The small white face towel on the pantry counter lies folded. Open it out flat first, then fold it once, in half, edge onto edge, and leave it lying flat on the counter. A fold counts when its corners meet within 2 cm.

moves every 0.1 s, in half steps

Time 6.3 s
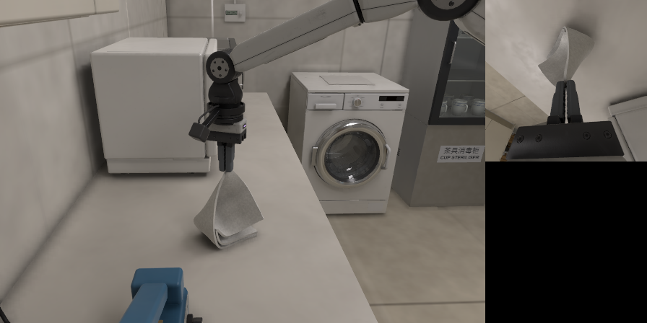C523 R493574416500600500405500531003

R509394484500538500500
R519398474500542500500
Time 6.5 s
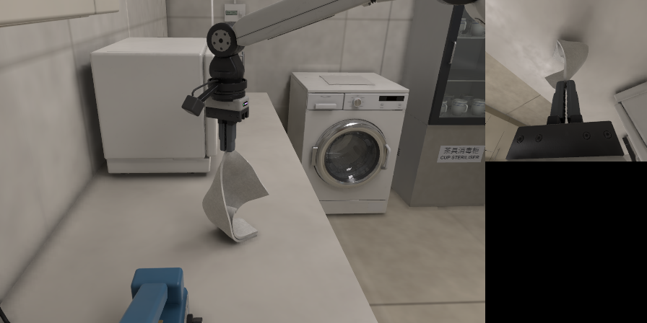C523 R494563414500600500410500545003

R525402466500544500500
R529412454500546500500
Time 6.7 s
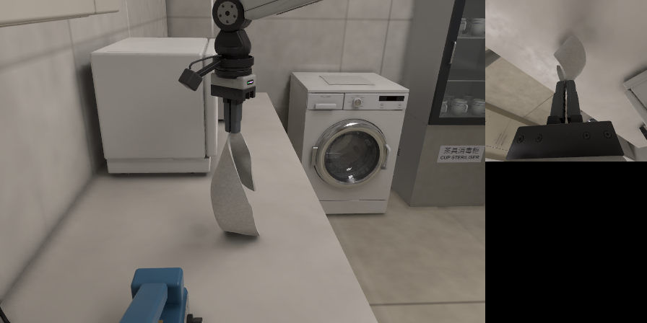C523 R497553410500600500419500559003

R531424446500544500500
R532444428500540500500
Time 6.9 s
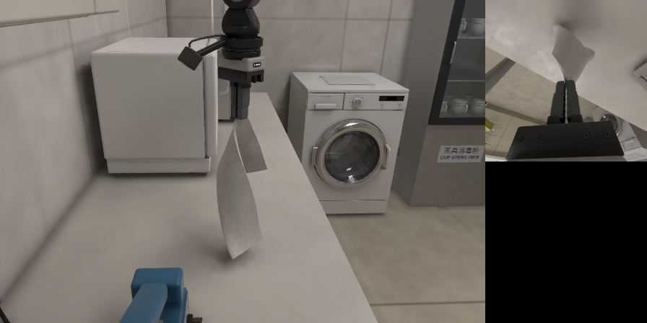C523 R500545404499600500429499571003

R532462415498538499500
R533474404498536499500
